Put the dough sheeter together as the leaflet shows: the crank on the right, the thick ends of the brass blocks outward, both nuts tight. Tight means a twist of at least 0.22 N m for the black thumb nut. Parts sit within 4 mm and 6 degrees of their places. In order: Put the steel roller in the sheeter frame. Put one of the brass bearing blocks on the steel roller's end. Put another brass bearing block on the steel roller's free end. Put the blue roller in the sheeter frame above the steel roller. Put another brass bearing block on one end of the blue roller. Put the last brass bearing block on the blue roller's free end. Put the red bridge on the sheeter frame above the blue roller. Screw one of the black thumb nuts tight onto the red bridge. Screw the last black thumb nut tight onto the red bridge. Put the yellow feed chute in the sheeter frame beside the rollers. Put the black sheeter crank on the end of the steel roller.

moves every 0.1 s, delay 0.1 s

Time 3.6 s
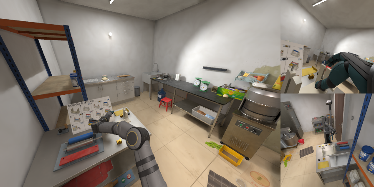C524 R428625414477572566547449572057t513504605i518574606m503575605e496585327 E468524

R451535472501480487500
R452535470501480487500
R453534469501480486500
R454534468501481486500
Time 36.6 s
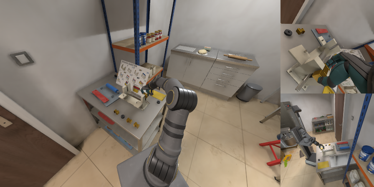C542 R509636403508599513418499558034t513516604i517562605m504563605e536560313 E474542

R501528500
R501522499
R501516500
R500508499
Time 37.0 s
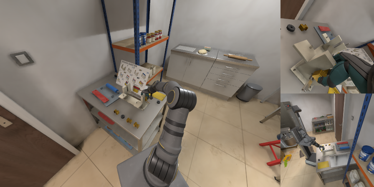C542 R510646403508599513418499558034t513516604i517562605m504563605e538563316 E474542

hold
hold
hold
R501502500t501526492i500482495m500490497
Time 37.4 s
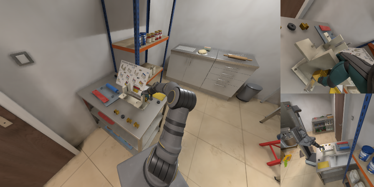C542 R509648403509599513418499558034t513516604i517562605m504563605e538563317 E474542

Rt500509498i500494499m500497499
Rt500499500i500501500m500501500
Rt500499500i500501500m500501500
Rt500498500i500501500m500501500
Rt500498500i500502500m500502500
Rt500494500i500505500m500505500
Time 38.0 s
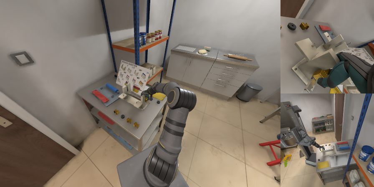C542 R510648403508599513418499558039t512513604i517565605m504565605e538564317 E474542

R500500500t500493500i500508500m500508500
Rt500496500i501505500m500505500
Ri501501500m500501500
hold
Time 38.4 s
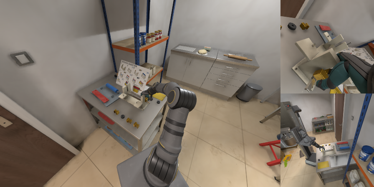C542 R510648403508599513418499558052t512507604i517572605m504572605e538564317 E474542

hold
R500498500t500501500
R500490500
R500479500
R500467500
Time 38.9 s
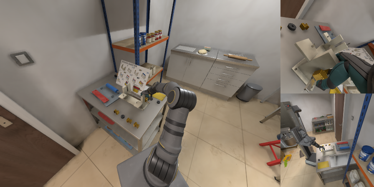C542 R510647403508599513418499558050t512508604i518571606m504571605e538563316 E474542

R499460500
R497456501501500501500
R494454502503500502500
R489455503507499503500
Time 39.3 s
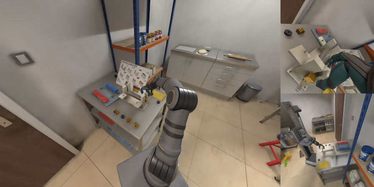C542 R509633403508599514418498558050t512508604i518571606m504571605e535559312 E474542

R485459503511498504500
R481463504514498506500
R479464504515498507500
R476460505517497508500
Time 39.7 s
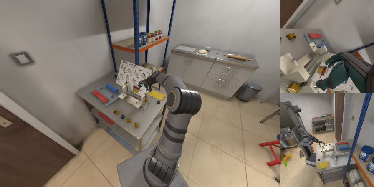C542 R503618405502596527418486555050t512508604i518571606m504571605e534555306 E474542

R474457505519497509500
R474458505519497509500
R477463505517498508500e499495488
R485476504511498505500e499497493
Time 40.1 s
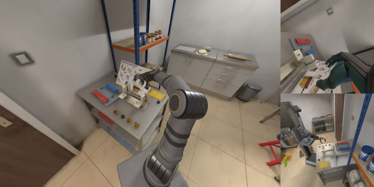C542 R494604407492588547418467547050t512508604i518571606m504571605e534552300 E474542

R492488502
hold
hold
hold
hold
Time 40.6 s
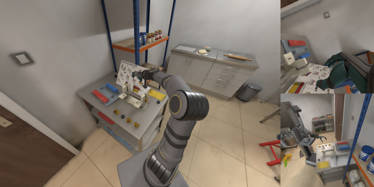C542 R491599408488584553419461544050t512508604i518571606m504571605e534551299 E474542

hold
R500501501
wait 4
B499504495
B497511485
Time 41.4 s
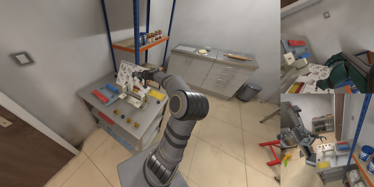C542 R491599408488584553419461544050t512508604i518571606m504571605e534552299 E474542

B495520473
B493528462
B491536452
B490543442
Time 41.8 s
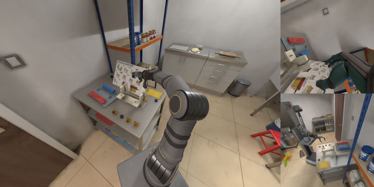C542 R491599408488584553419461544050t512508604i518571606m504571605e534552300 E474542

B489549433
B489554426
B488559421
B487562417
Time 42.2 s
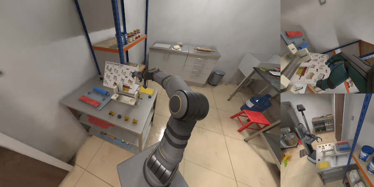C542 R491599408488584553419461544050t512508604i518571606m504571605e535552301 E474542

B487564414
B487564413
B487564414
B487562417
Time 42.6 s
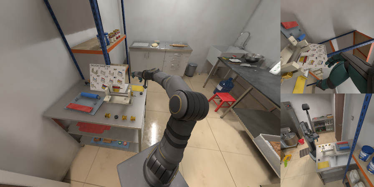C542 R491599408488584553419461544050t512508604i518571606m504571605e535552302 E474542

B488559421
B489555426
B490550433
B490543441
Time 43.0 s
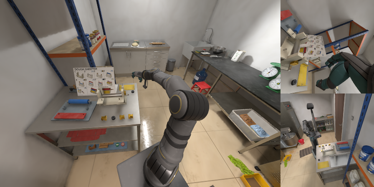C542 R491599408488584553419461544050t512508604i518571606m504571605e535552301 E474542

B491536451
B493528461
B495520473
B497511484
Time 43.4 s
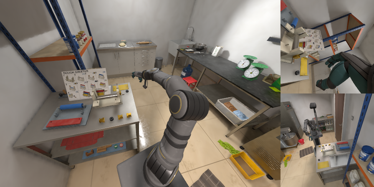C542 R491599408488584553419461544050t512508604i518571606m504571605e535551300 E474542

B500506493
B505508496
B512517494
B519528489
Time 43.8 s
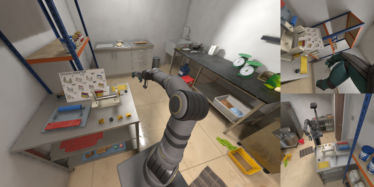C542 R491599408488584553419461544050t512508604i518571606m504571605e534552299 E474542

B525537485
B530545482
B535551479
B539556477
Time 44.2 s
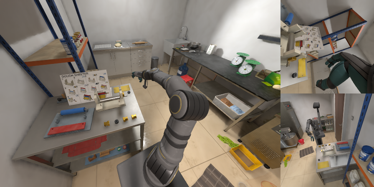C542 R491599408488584553419461544050t512508604i518571606m504571605e536552299 E474542

B541558476
B541559475
B540558476
B537555477
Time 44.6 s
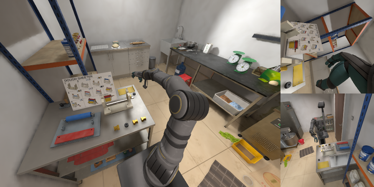C542 R491599408488584553419461544050t512508604i518571606m504571605e537552299 E474542

B534550479
B530543481
B524536485
B518526489
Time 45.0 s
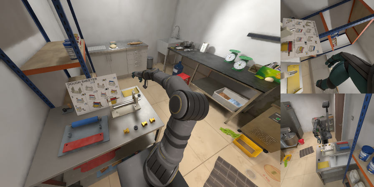C542 R491599408488584553419461544050t512508604i518571606m504571605e536551299 E474542

B511516494
hold
hold
hold
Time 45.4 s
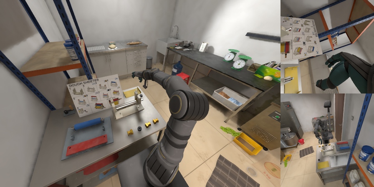C542 R492599408488584553419461544050t512508604i518571606m504571605e534552299 E474542

hold
hold
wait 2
E504504
E522518
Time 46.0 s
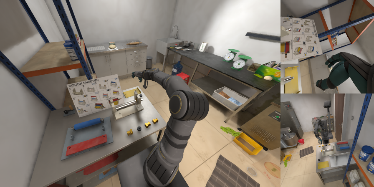C542 R491599408488584553419461544050t512508604i518571606m504571605e534552299 E474542

E545538
E562553
E558550
hold
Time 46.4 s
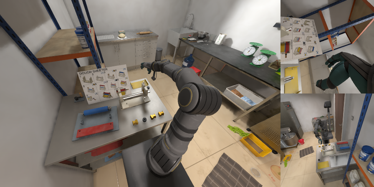C548 R514597409495584554425461554050t512508604i518571606m504571605e542549295 E481548

hold
hold
hold
hold
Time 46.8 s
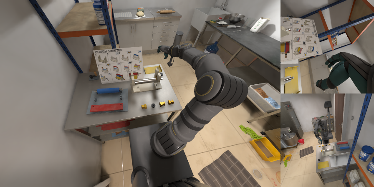C555 R537595407502584554433461563050t512508604i518571606m504571605e550548291 E489555

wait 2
R504508491500497497500t500496500i500504500m500504500
R508518481499493495500
R514530469498488491500m500503500
R517538461497484490500
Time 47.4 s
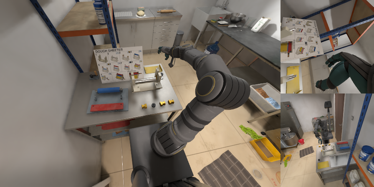C555 R539598404503584554430463561056t512506604i518574606m504574605e551547289 E489555

R519542457496482489500
R519543455495481490500
R519543455494480490500
R519543456493480491500
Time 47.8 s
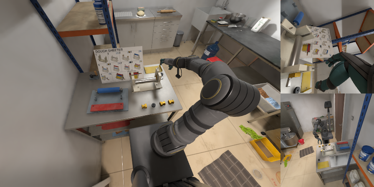C555 R545611390503585552415475547058t512504604i518575606m504575605e553547285 E489555

R519542457492479491500
R519541458491480492500
R519540459490480493500
R518539460489480494500
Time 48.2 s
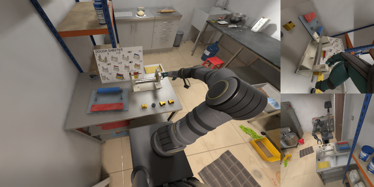C555 R551626375501589546404487526058t512504604i518575606m504575605e557548284 E489555

R517538461488480494500
R517537462487480494500
R517537463487481495500
R516535466487481496500
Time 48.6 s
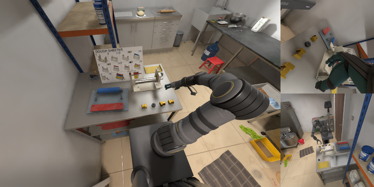C555 R557640361497594534400496504058t512504604i518575606m504575605e563552286 E489555

R514530471488484496500
R510523477490487497500
R506514486
R503506494497497499500
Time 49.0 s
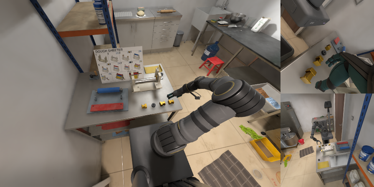C555 R562651349496598520401499484058t512504604i518575606m504575605e568556290 E489555

hold
hold
hold
R500508502
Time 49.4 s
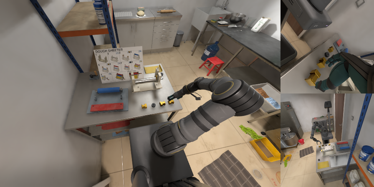C555 R563652348496598517402500481058t512504604i518575606m504575605e569557290 E489555

R500517504
R500527506
R500530506500501499500
R499528505
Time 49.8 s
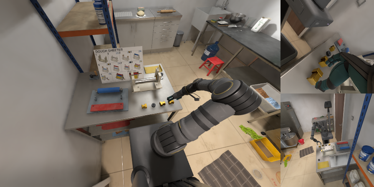C555 R563657348496598517402500481058t512504604i518575606m504575605e571560292 E489555

R499522504
R499513503500500500500
hold
hold
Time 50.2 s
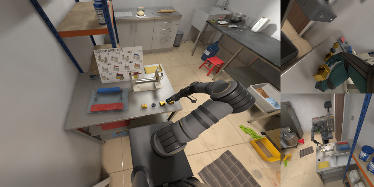C555 R563666350497598517402500482058t512504604i518575606m504575605e575564296 E489555

R500500500
hold
Rt500504500i500498500m500497500
Rt500506500i500496500m500495500
Rt500506500i500496500m500495500
Rt500505500i500496500m500495500
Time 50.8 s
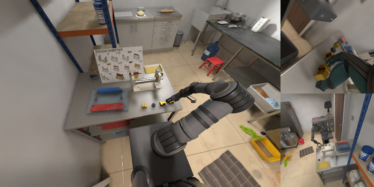C555 R563666350497598517402500482053t512507604i518573606m504572605e575565296 E489555

Rt500505500i500496500m500495500
Ri500495500m500495500
Rt500504500i500495500m500495500
Rt500504500i500495500m500495500
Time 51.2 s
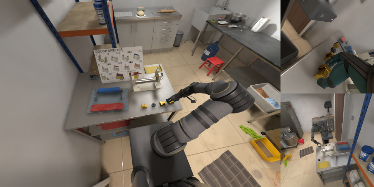C555 R563666350497598517402500482041t512513604i518568606m504566605e575565296 E489555

R500499500t500500501i500495500m500500499
R500494501t501505499m500498499
R500489501t502519496i500489498m500493498
R500484501t503531490i499481495m500489497
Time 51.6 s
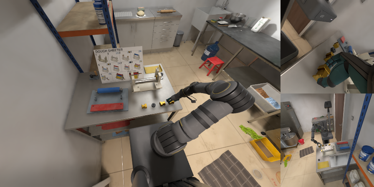C555 R563665350497598517402500482037t513514605i518564606m504564605e575564296 E489555

R500484500t503534488i499478493m500487496
R500487500t503534488i499477493m500486497
hold
hold
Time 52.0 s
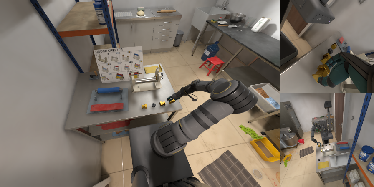C555 R563660350497598517402500482034t513516604i517563605m503563605e573562294 E489555

Rt502534487m501487496
hold
R500497500
R498486501
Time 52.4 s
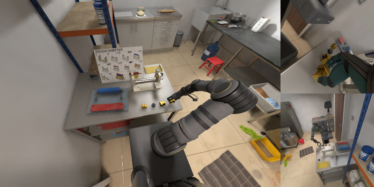C555 R563660350497598517402500482034t513516604i517563605m504563606e572562294 E489555

R495472502
R487458506500500501500
R478451511500500502500
R467453517500500503500
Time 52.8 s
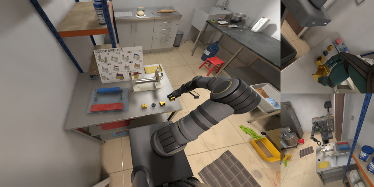C555 R560650351497598517402500482034t513516604i517563605m504563606e569558292 E489555

R460459521500500504500
R459469521500500504500
R461476520500500504500
R463482519500500503500
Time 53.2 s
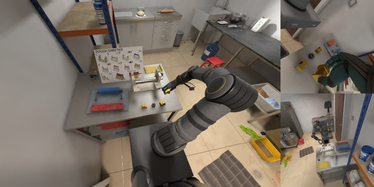C555 R547637358493598517402496482034t513516604i517563605m504563606e561552291 E489555

R463484519500500503500
R458483522501500504500
R452481525501500504500
R448479527501500505500
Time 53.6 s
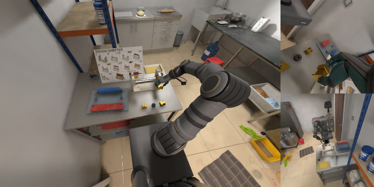C555 R533631365489598517402492482034t513516604i517563605m504563606e558552294 E489555

R447479527500500504500
R447479527501500505500
R448479527501500504500
R454481523501500504500
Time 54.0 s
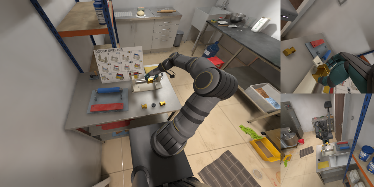C555 R514624374484597518403488482034t513516604i517563605m504563606e555553300 E489555

R461484520501500504500
R463486519501500504500
R460486521501500504500
R454489524500500504500
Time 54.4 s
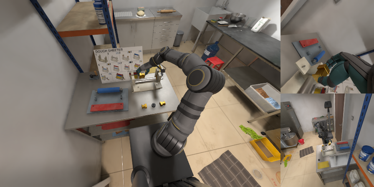C555 R500618382480596518403483481034t513516604i517563605m504563606e552556307 E489555

R452494525500501504500
R463505519
R477514512501501502500
R491514505t501534487
